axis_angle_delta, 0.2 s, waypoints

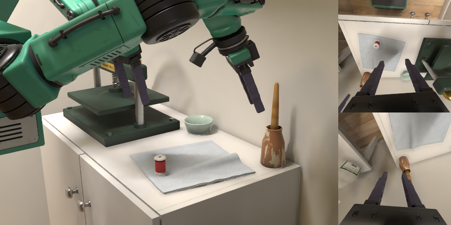R 580 -182 984, 39 -8 -92, 42 90 10, 40. L 398 36 983, 27 6 -96, -14 99 3, 59. Camera -78 -894 1272, 50 81 -31, 85 -53 -3

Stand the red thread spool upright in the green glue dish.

right position: -4.1 -2.3 -1.1; rotation: 0.43 0.33 -0.84 9.5
left position: -0.6 -3.8 -3.7; rotation: -0.06 -0.93 0.37 5.3; gripper: 5.6
